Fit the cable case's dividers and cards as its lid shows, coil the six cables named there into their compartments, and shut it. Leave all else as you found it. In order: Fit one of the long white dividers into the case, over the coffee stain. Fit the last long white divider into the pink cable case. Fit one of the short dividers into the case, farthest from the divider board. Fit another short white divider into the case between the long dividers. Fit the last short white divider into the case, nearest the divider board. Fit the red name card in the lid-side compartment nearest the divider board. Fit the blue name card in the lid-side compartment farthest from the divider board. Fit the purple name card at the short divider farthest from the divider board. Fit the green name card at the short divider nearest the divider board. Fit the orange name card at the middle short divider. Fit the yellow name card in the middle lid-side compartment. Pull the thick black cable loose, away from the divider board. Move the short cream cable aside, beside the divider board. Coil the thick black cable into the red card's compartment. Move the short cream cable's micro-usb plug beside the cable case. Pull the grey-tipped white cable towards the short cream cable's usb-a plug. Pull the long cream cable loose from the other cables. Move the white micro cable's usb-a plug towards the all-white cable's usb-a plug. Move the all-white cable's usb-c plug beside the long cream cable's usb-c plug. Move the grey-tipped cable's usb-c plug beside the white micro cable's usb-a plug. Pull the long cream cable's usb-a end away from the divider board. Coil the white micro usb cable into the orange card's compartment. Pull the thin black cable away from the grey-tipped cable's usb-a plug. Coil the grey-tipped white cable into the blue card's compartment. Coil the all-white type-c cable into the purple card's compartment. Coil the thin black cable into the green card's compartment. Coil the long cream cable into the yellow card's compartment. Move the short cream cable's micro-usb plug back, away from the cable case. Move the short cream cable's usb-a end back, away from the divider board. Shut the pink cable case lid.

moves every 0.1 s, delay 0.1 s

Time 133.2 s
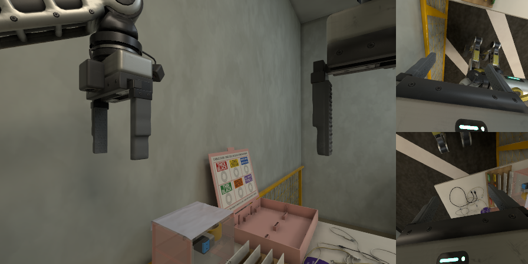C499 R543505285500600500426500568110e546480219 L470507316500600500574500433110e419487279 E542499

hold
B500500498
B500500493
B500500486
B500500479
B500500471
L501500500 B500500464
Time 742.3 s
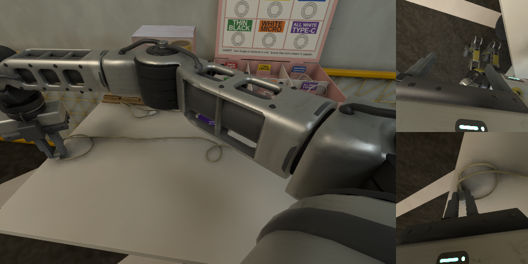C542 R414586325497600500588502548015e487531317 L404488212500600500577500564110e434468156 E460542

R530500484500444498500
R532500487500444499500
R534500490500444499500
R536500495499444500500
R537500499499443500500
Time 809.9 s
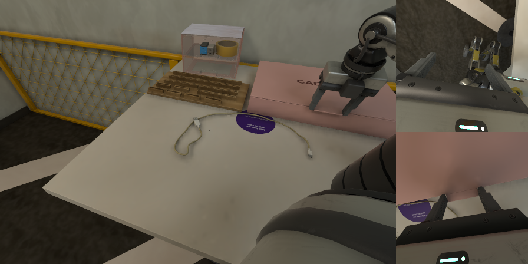C542 R588573354508597522594500467070e613536278 L404488211500600500576500565110e435468156 E460542

R499513498495500502520
hold
hold
hold
R504507498
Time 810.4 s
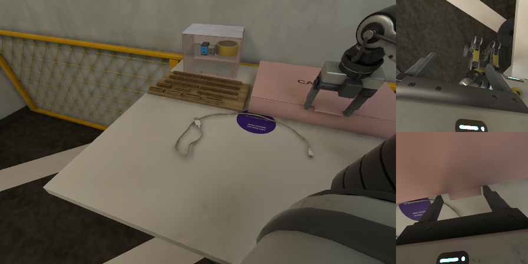C542 R587573354507598520595500468089e613536279 L404488211500600500576500565110e435468156 E460542

R503496496e500503500
R502484492e500497500
R497472488e502488495
R493467482e503479491
R491466476500500500500e503474485 Le500499498
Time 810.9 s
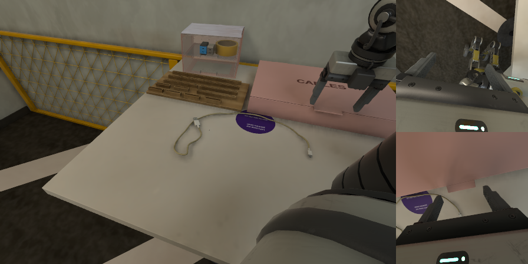C542 R586565349506598518594500467090e613534278 L404488211500600500576500565110e435468156 E460542

R491469475e502473483
R492476480e501479486
R495485488e500486491
hold
hold
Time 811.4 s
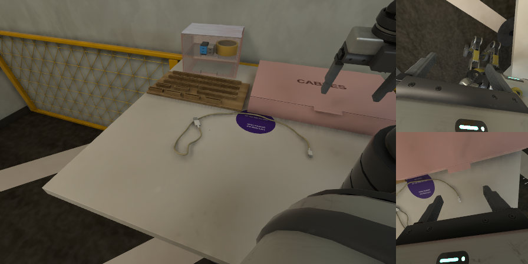C542 R582552339507598518594500467090e614522271 L404488211500600500576500565110e435468156 E460542

hold
hold
R500500500
R501500500
hold
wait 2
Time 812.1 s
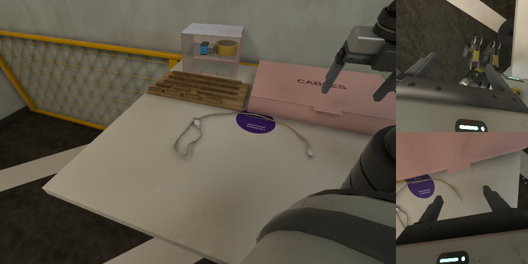C542 R583552339506598518594500467090e614522271 L404488211500600500576500565110e435468156 E460542

hold
hold
hold
hold
hold
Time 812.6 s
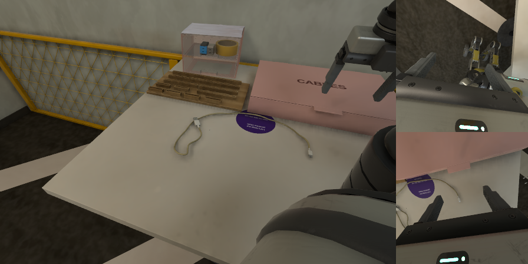C542 R583552339506598518594500467090e614522271 L404488211500600500576500565110e435468156 E460542

hold
hold
hold
hold
hold
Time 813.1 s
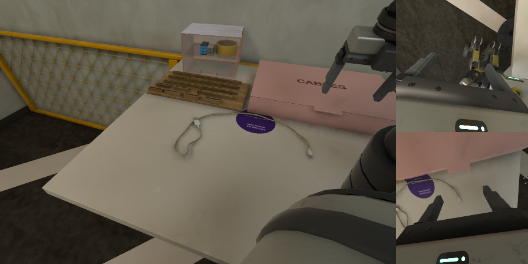C542 R583552339506598518594500467090e614522271 L404488211500600500576500565110e435468156 E460542

done
